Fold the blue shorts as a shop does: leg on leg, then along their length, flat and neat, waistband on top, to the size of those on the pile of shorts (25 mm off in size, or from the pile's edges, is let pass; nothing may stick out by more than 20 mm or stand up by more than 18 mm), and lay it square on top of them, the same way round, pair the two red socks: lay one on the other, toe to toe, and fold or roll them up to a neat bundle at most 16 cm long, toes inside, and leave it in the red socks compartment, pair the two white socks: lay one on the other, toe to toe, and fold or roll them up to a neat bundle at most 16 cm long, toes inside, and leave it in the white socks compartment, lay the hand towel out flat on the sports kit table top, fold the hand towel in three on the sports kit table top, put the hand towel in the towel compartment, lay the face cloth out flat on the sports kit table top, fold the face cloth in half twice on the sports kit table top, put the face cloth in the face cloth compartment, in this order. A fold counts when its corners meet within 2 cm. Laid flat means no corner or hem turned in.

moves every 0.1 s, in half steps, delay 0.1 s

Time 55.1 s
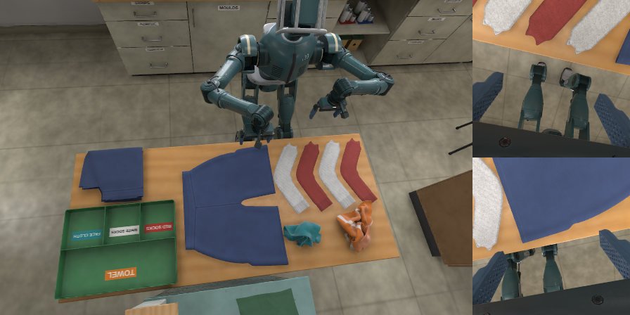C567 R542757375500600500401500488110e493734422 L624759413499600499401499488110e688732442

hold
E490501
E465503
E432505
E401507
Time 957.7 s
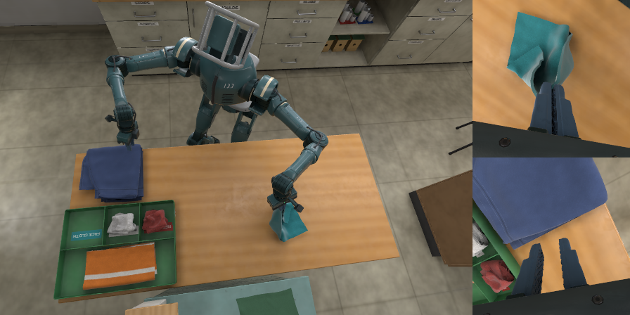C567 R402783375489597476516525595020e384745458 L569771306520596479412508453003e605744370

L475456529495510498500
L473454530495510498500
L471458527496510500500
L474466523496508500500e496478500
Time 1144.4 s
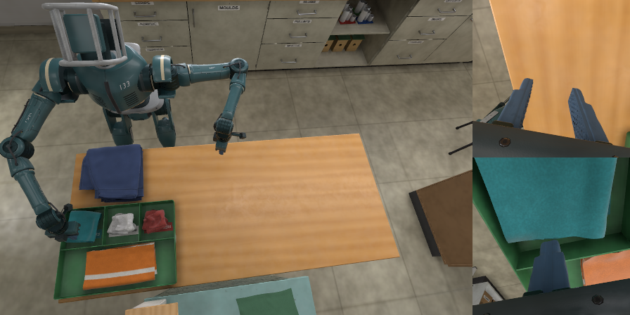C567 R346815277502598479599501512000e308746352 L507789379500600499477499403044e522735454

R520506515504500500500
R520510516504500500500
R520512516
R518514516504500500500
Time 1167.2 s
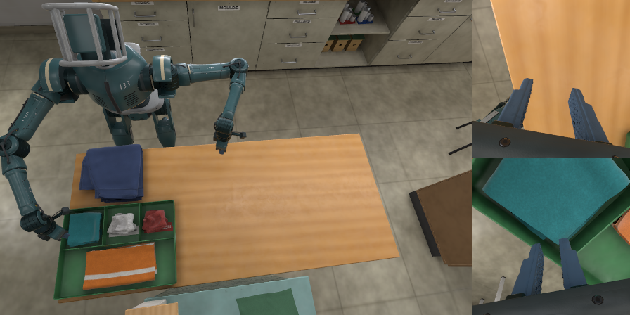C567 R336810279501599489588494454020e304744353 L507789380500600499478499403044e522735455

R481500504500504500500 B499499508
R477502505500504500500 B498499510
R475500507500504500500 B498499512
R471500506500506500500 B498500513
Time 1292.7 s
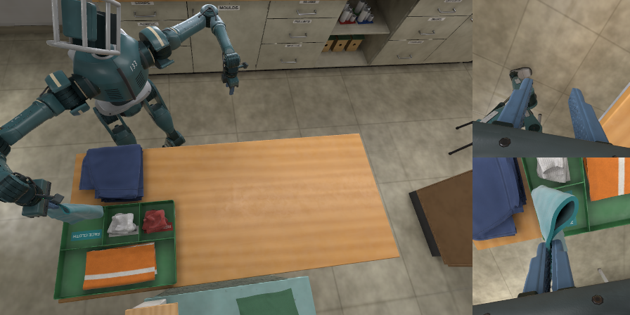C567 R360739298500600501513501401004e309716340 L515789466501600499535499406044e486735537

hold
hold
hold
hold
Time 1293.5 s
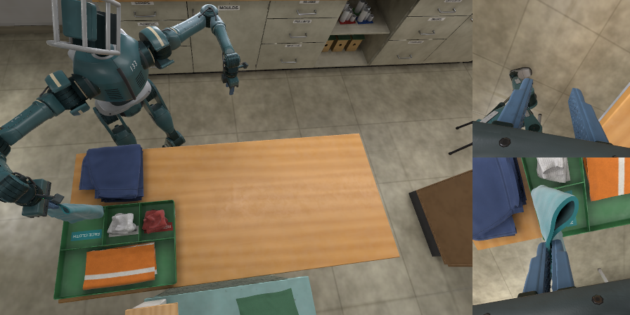C567 R360739298500600501513501401004e309716340 L515789466501600499535499406044e486735537

hold
hold
hold
hold
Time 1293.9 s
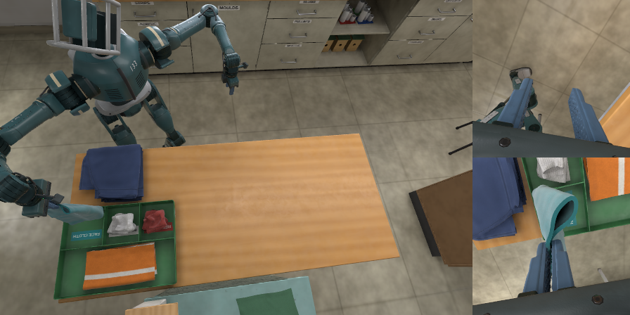C567 R360739298500600501513501401004e309716340 L515789466501600499535499406044e486735537

hold
B501501500
B502504500
B505508500
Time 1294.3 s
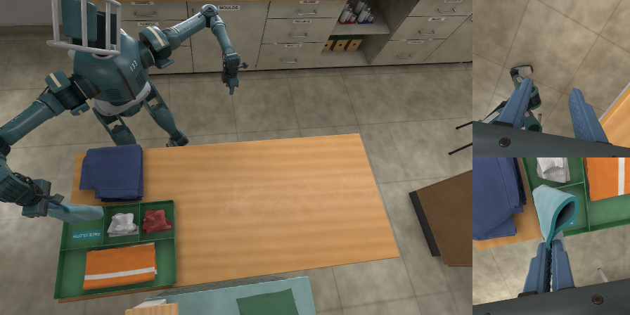C567 R360739298500600501513501401004e309716340 L515789466501600499535499406044e486735537

B509513500
B513519500
B516524500
B518527501
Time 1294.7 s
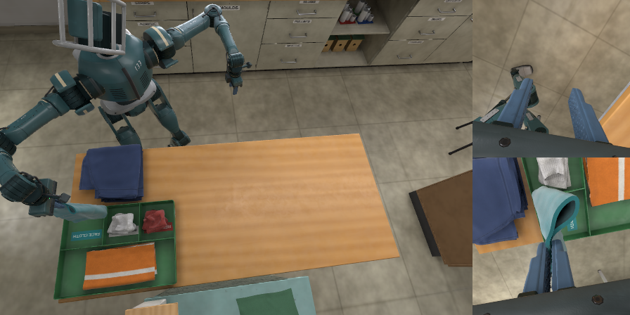C567 R366739298500600501513501401004e315716341 L521789467501600499535499406044e492735538

B521530501
B522533500
B524535500
B525537501
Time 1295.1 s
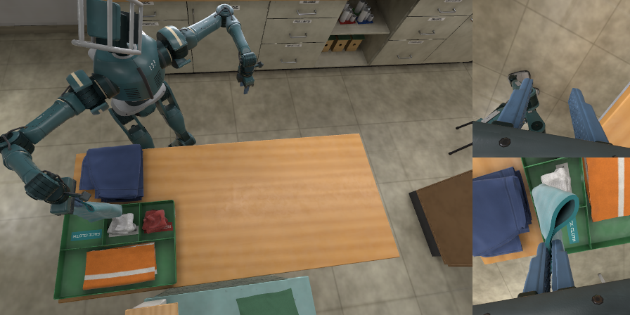C567 R380739300500600501513501401004e331716343 L534789469501600499535499406044e507735539

B525538501
B525538500
B525537500
B524535500
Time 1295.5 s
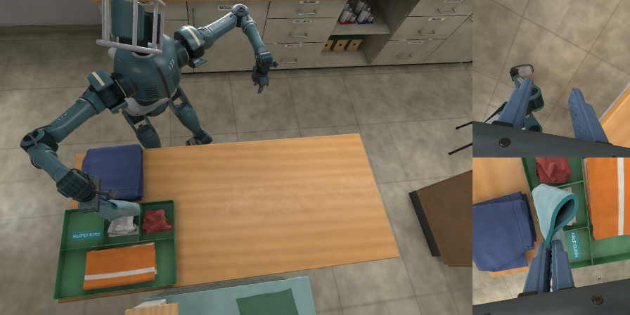C567 R402739302499600501513501401004e350716345 L556789471501600499535499406044e526735542

B523533501
B521531501
B518528500
B515524500
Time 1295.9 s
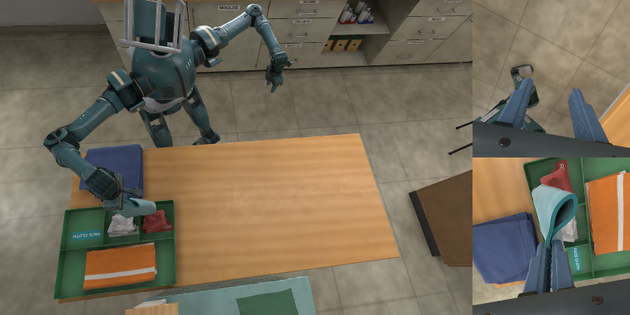C567 R419739304499600501514501401004e368716346 L573789473501600499535499406044e544735544

B513519500
B510515500
B507510500
B503505500
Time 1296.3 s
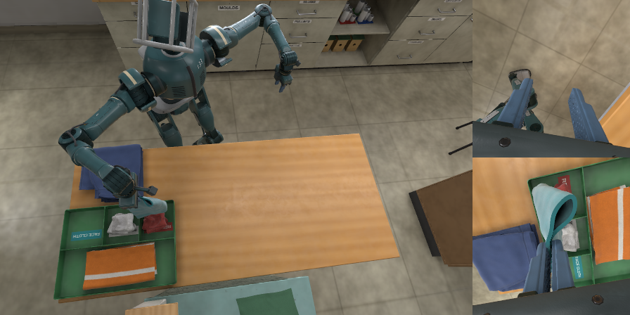C567 R430739305499600501513501401004e378716348 L583789474501600499535499406044e554735545

hold
hold
hold
hold
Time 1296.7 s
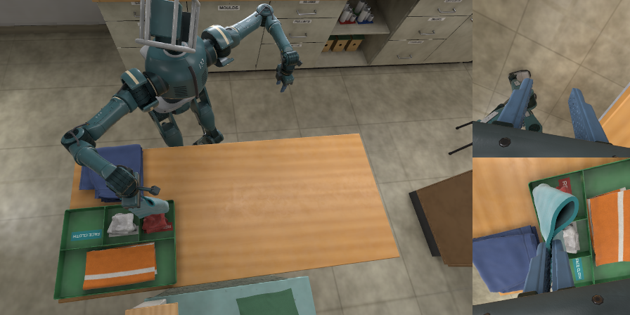C567 R431739305500600501513501401004e380716348 L585789475501600499535499406044e555735545

hold
hold
hold
E505502
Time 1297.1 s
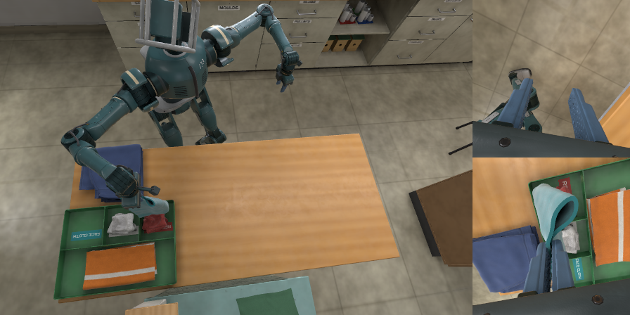C567 R431739305500600501513501401004e380716348 L585789475501600499535499406044e555735545

E526509
E555519
E581528
E587531
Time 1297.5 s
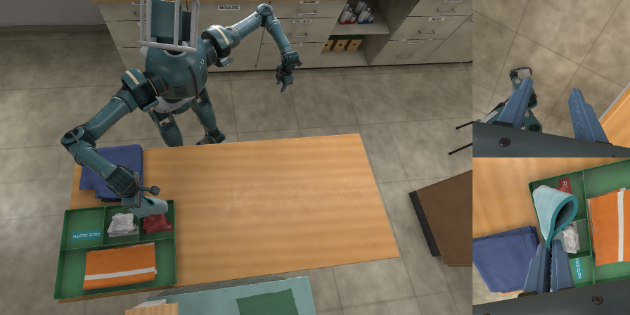C567 R431739305500600501513501401004e380716348 L585789475501600499535499406044e555735545

E571525
hold
hold
hold
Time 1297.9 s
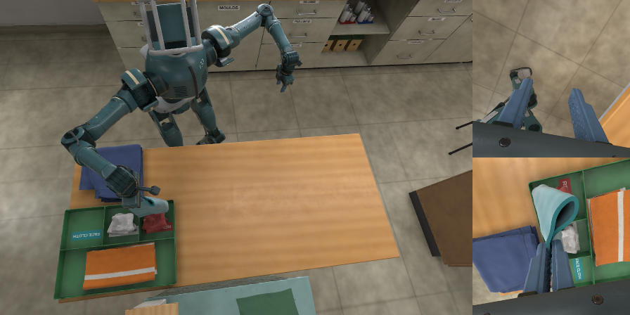C567 R431739305500600501513501401004e380716348 L585789475501600499535499406044e555735545

hold
hold
hold
hold
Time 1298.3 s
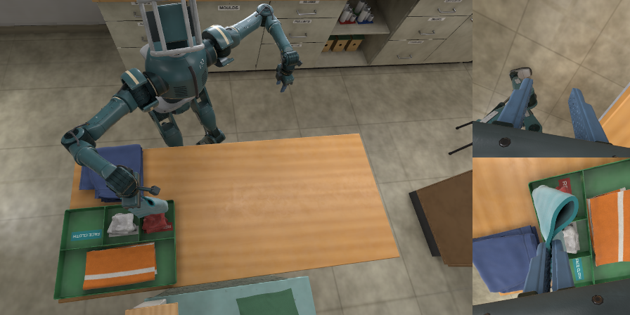C567 R431739305500600501513501401004e380716348 L585789475501600499535499406044e555735545

hold
hold
hold
hold
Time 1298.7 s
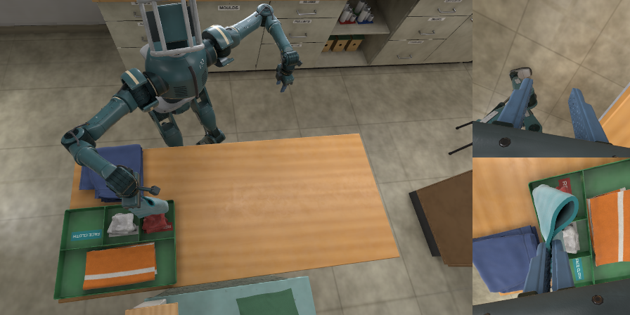C567 R431739305500600501513501401004e380716348 L585789475501600499535499406044e555735545

R503500511500492500500
R507498525500484500500
R510500538500476500500
R510502545500472500500
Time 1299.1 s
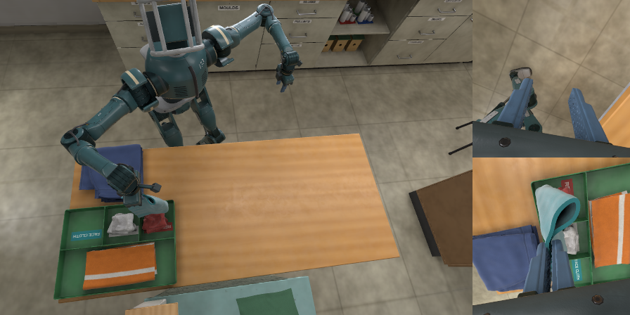C567 R432739308499600501519501402004e379717348 L585789475501600499535499406044e555735545

R509504547500470500500
R511504547501468498500
R512504545500468500500
R512504545500468500500
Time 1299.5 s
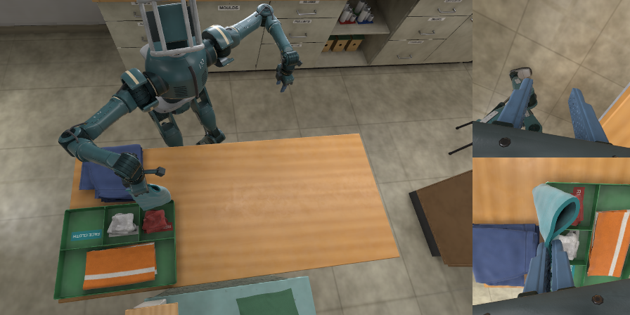C567 R434740317500600500539500408004e376718349 L585789475501600499535499406044e555735545

R514502546500468500500
R516500544502468499500e497494503
R517502542502468501500
R515504542500468500500
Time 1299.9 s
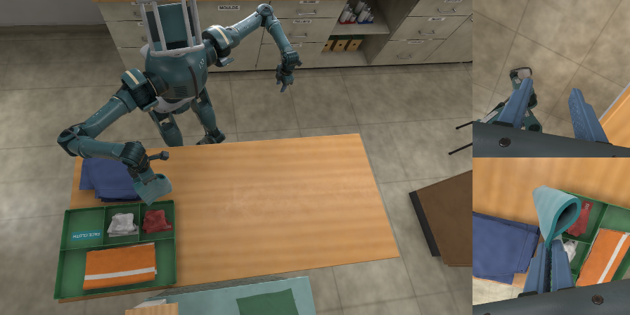C567 R437740326500600500560500420004e375718350 L585789475501600499535499406044e555735545

R515508542500468500500
R515510540500468500500
R516510536500468500500
R517510534502468501500
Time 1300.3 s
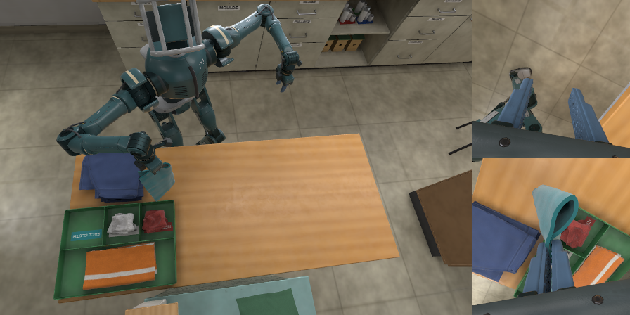C567 R440742335499600499576500436004e375718350 L585789475501600499535499406044e555735545

R517510534502466501500
R516510536500466500500
R516512536501468498500
R515514536501468498500
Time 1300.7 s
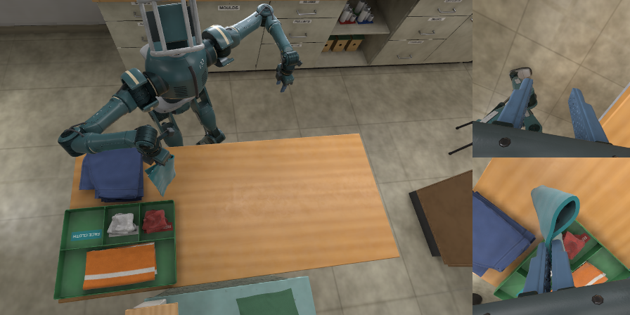C567 R444744342499600500590501456004e376718349 L585789475501600499535499406044e555735545

R516516536500468500500
R516518536500468500500
R515518536500468500500
R511518534500470500500e504494499
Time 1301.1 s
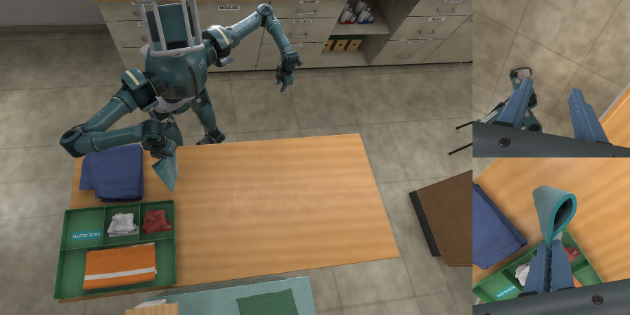C567 R448747350500600499597500478004e378718348 L585789475501600499535499406044e555735545

R511522534502472501500
R513526535502474501500
R512530531500476500500
R509528526500478500500
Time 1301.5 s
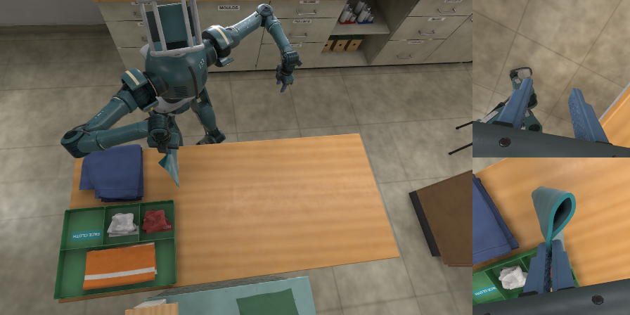C567 R450752357499600500600501498004e379717348 L585789475501600499535499406044e555735545

R507524519501482498500
R505518512501488498500
R502510507500494500500
hold
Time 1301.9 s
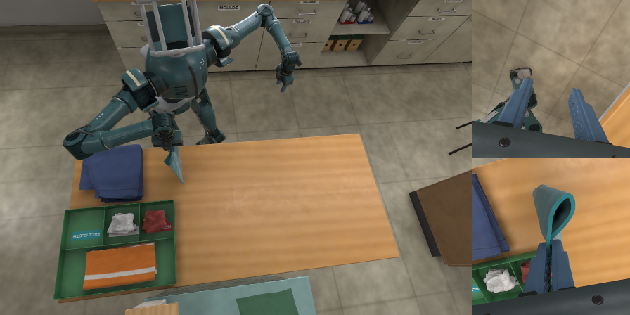C567 R452757361500600500599500510004e380718347 L585789475501600499535499406044e555735545

R500500500500498500500
hold
hold
hold
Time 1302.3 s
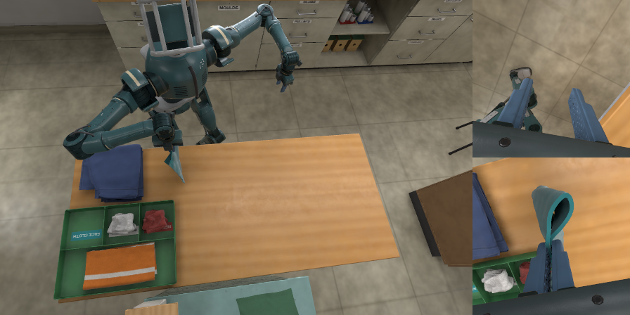C567 R452758361500600500599500512004e380719347 L585789475501600499535499406044e555735545

hold
hold
hold
hold
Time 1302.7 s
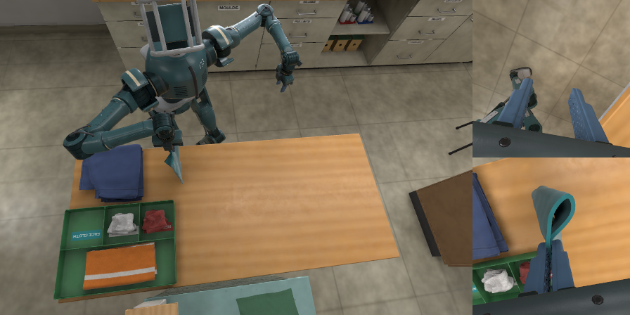C567 R452758361500600500599500512004e380719347 L585789475501600499535499406044e555735545

hold
hold
hold
hold
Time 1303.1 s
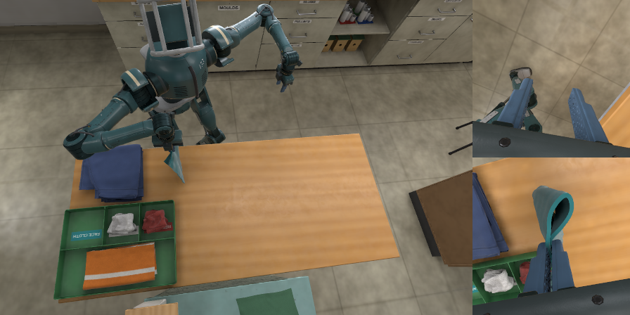C567 R452758361500600500599500512004e380719347 L585789475501600499535499406044e555735545

hold
hold
hold
hold
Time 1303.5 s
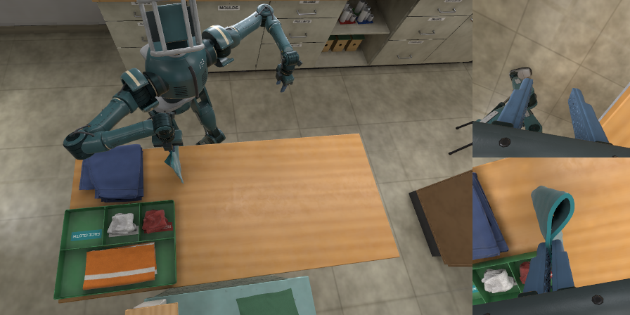C567 R452758361500600500599500512004e380719347 L585789475501600499535499406044e555735545

hold
hold
hold
hold
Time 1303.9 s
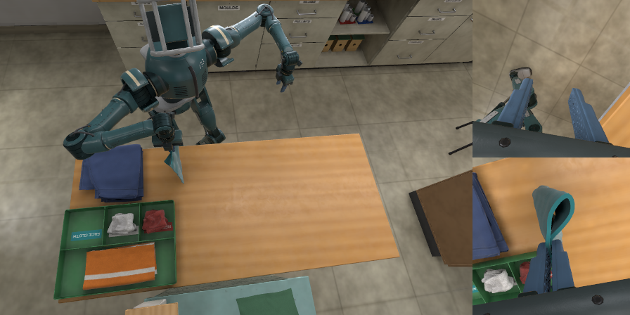C567 R452758361500600500599500512004e380719347 L585789475501600499535499406044e555735545

hold
hold
hold
hold
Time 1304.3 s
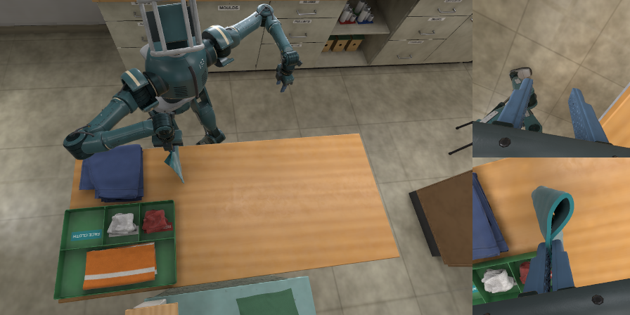C567 R452758361500600500599500512004e380719347 L585789475501600499535499406044e555735545

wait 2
R504512499
R510524501
R516532501
R525532501
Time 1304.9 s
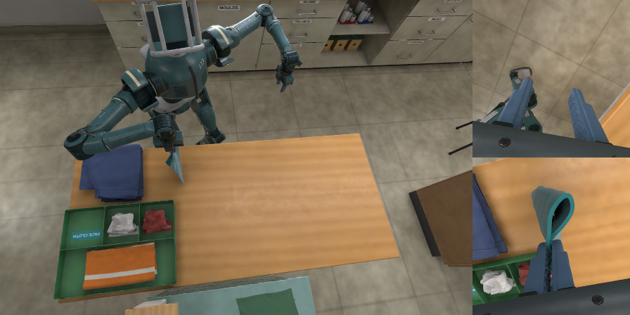C567 R453760361500600500599500512004e381719346 L585789475501600499535499406044e555735545

R533526501
R541520504
R544516505500500500500
R544514505
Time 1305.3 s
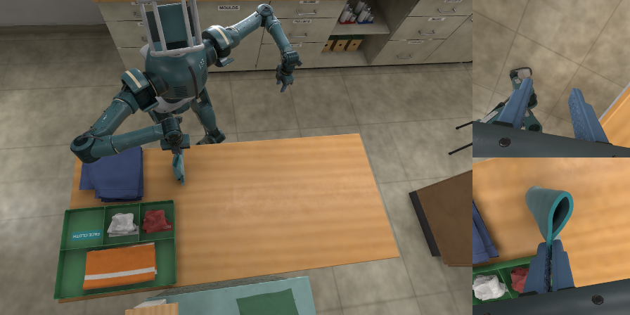C567 R460766362500600500599500512004e388719344 L585789475501600499535499406044e555735545

R544514505e549490489
R543516504e546488493
R540518506e546496493
R540520506e546502493
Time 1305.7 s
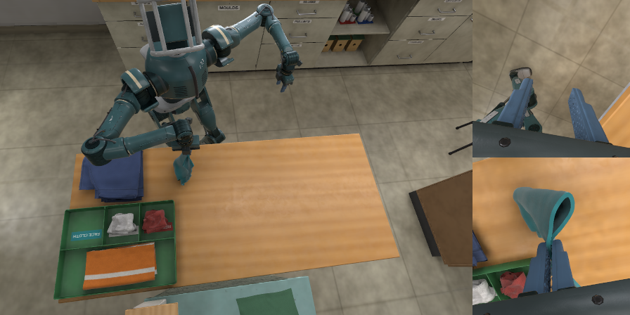C567 R469769363499600500599501512004e398717341 L585789475501600499535499406044e555735545

R540522506e543502494
R536526506
R532530505
R530534503
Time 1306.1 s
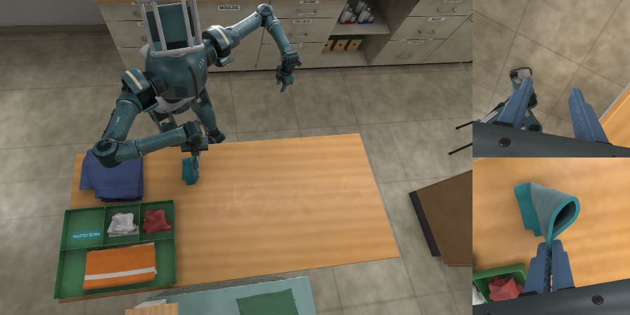C567 R477774364499600500599501512004e407718340 L585789475501600499535499406044e555735545

R530536503
R529538507
R529538507
R530538505
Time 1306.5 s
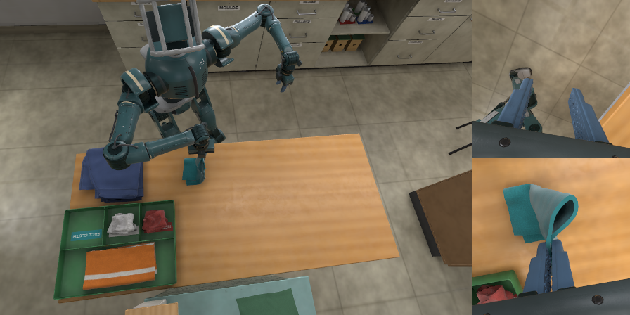C567 R484782365499600500599501512004e414721339 L585789475501600499535499406044e555735545

R530536503
R532534503
R533534501499500502500
R535534502499500504500
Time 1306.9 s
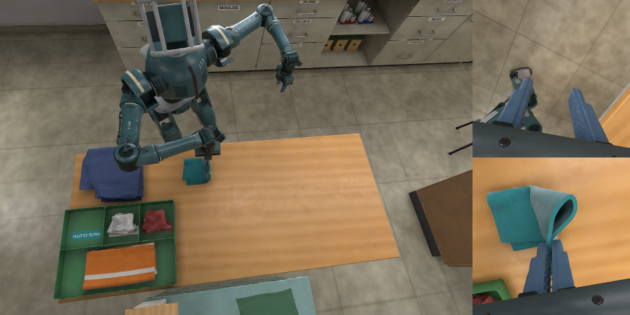C567 R490790366499600500599501512004e422724338 L585789475501600499535499406044e555735545

R533532501
R531528501499498502500
R532528503499498502500
R534528506499500504500
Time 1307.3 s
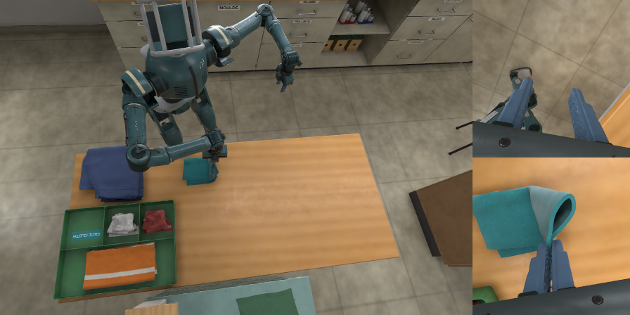C567 R497797366497600499599503512004e430728340 L585789475501600499535499406044e555735545

R533530508
R534532506499500502500
R534534504499498502500
R534534504499498502500
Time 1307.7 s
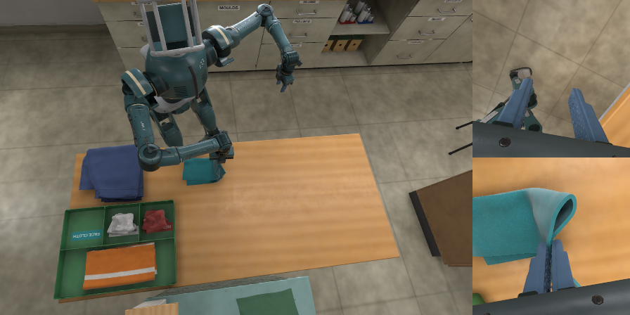C567 R505803367495600499599505512004e439731342 L585789475501600499535499406044e555735545

R533532501499500504500
R533532501
R535532502499500504500
R536532504498498506500
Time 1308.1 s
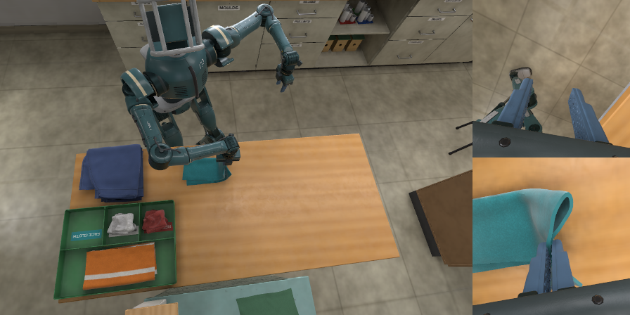C567 R512810367493600499599508512004e448736345 L585789475501600499535499406044e555735545

R538530507498500506500
R536530506498500506500
R534530504500500506500
R532532503
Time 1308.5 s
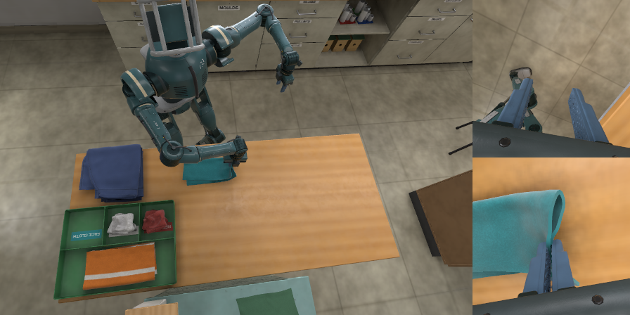C567 R519816368489599498599511512004e457740351 L585789475501600499535499406044e555735545

R529530502499500504500
R522530502498500506500
R518526503498498506500
R512520503499498504500
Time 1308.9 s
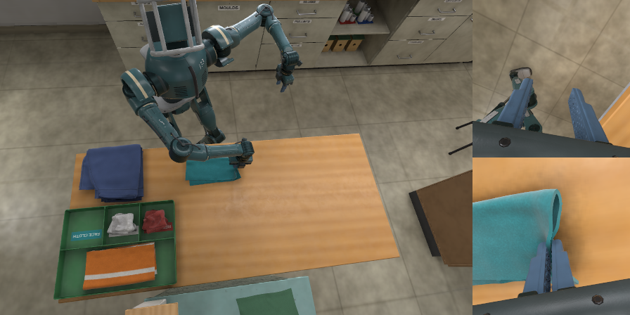C567 R526823369484599498598516512004e465745357 L585789475501600499535499406044e555735545

R506510502
hold
R500500500
hold
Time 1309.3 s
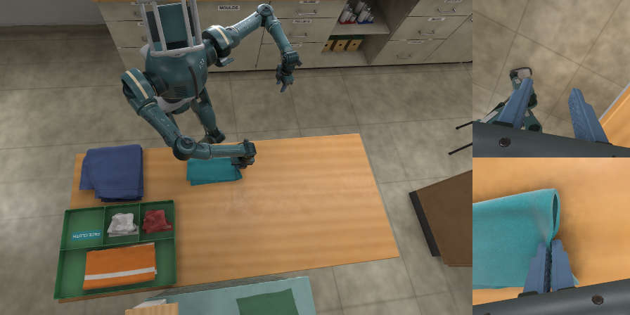C567 R527826369483598497598517512004e467747360 L585789475501600499535499406044e555735545

R500500500499500502500
R500502500
R500504500
R500506500
R502504501500502500500
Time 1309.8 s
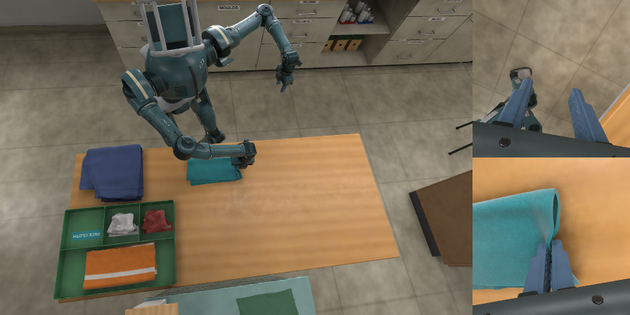C567 R527827369482598497598518512004e467747360 L585789475501600499535499406044e555735545

hold
R500500500
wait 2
R500500500
R500500500500500500536
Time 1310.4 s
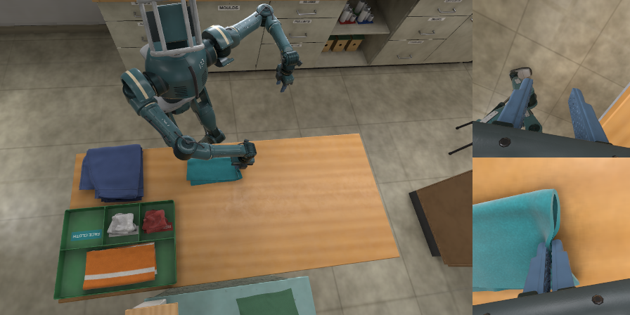C567 R527827369482598497598518511004e467748361 L585789475501600499535499406044e555735545

hold
hold
hold
hold
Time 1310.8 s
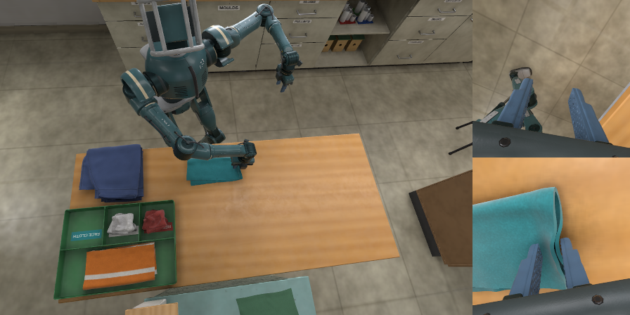C567 R527827369482598497598518511028e467748360 L585789475501600499535499406044e555735545

hold
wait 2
R504500501501498498500
R508498500502498494500
R508494500502498492500
